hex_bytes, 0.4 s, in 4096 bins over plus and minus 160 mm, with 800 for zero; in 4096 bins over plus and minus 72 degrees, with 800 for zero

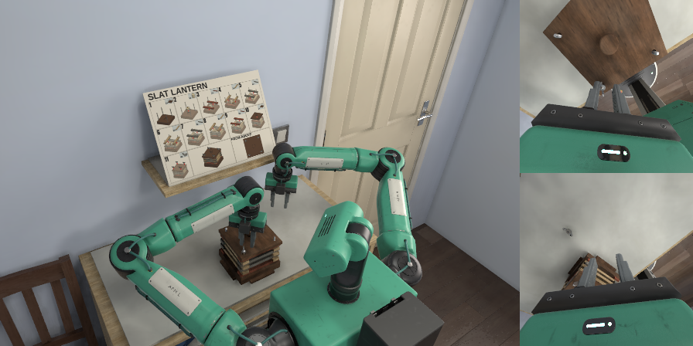R 110 970 1175, -1 100 0, 99 1 -12, 37. L -2 962 966, 0 100 0, 97 0 -24, 24. Base. Camera 1139, 2 58 82, 100 -4 0

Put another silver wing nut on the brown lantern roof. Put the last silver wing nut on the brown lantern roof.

BF7ACC9378257F9A9A952C0F9BB7C67FF7FE93DC53801800801
